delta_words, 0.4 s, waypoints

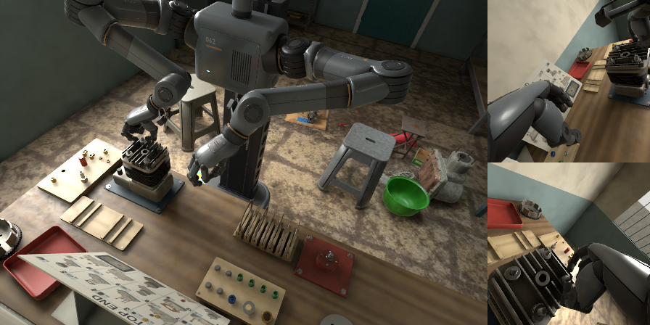R -269 654 696, -1 100 1, -100 -1 9, 9, tips 17 28 108, 26 64 109, 6 43 74, -13 40 66. L -40 589 508, 0 100 0, 87 0 50, 47, tips 17 -15 124, 26 -78 125, 6 -78 125, -13 -40 66. Base. Camera 832, 7 72 69, 100 -9 0

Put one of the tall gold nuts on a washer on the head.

R left 6 near 14 open 1t500499500i500500500m500500500r500500500 L right 0 open 1t500500500i500499500m500500500r500500499 B487500500
